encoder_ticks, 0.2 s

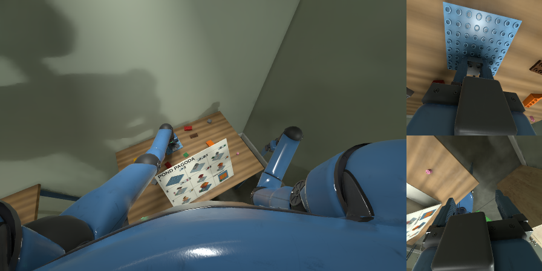R joints 40 5 105 0 -111 -25, 365 -461 933, 1 0 -100, -25 -97 0, 94. L joints -8 34 33 0 -68 31, 585 144 782, 0 0 -100, 40 -92 0, 31. Torso joints 771. Base. Camera 88 -11 1683, 53 -7 -85, -14 -99 0
2506,2108,3248,2050,788,1759,94,1958,2439,2427,2049,1274,2404,31,771,0,0,2048

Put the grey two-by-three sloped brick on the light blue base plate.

2501,2112,3245,2048,786,1763,94,1958,2439,2404,2048,1296,2404,18,770,0,0,2048
